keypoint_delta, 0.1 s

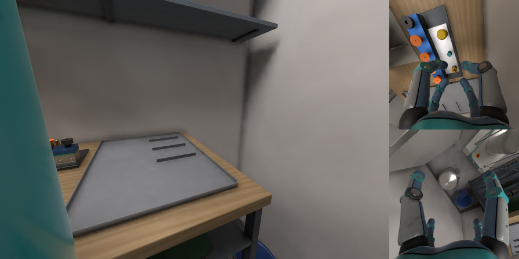R 400 74 7, 0 100 0, -64 0 77, 126, tips 0 -73 123, 72 0 123, 0 72 123, -72 0 123. L -567 42 471, 1 100 0, -80 1 59, 38, tips 0 26 123, 25 0 123, 0 -25 123, -26 0 123. Base. Head 50 15. Camera 1117, 0 26 97, 100 0 0

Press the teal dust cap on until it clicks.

R500500500500500501500500501t500500500i500500500m500500500 L496489503497499506504499500t500500500i500500500m500500500r500500500
